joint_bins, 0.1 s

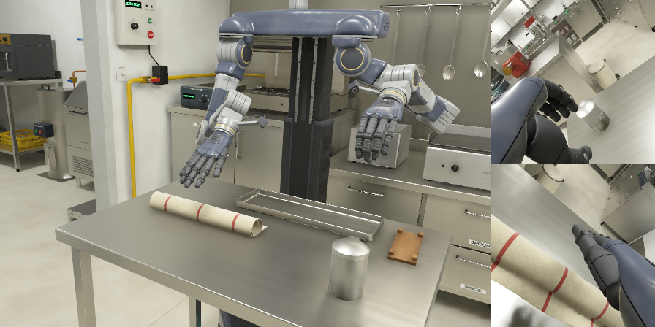R joints 3 24 -48 101 -10 -87 43, 474 -3 88, 6 0 -100, 100 3 6, 29, tips 56 104 75, 27 141 100, 4 154 102, -18 144 98, -40 121 88. L joints 106 60 -83 121 58 -54 10, 439 379 225, 34 0 -94, -94 0 -34, 49, tips 15 -14 124, 21 -79 125, 4 -79 126, -12 -80 122, -28 -81 109. Torso joints 650. Base. Camera 1314 612 448, -82 -51 -28, -53 85 3

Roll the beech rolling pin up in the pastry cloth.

131 120 125 126 115 144 131 73 129 128 128 128 126 130 128 128 128 128 128 128 128 128 128 128 128 128 128 128 128 128 131 128 128 128 128 128 128 128 128 128 128 128 128 128 128 128 128 128 128 128
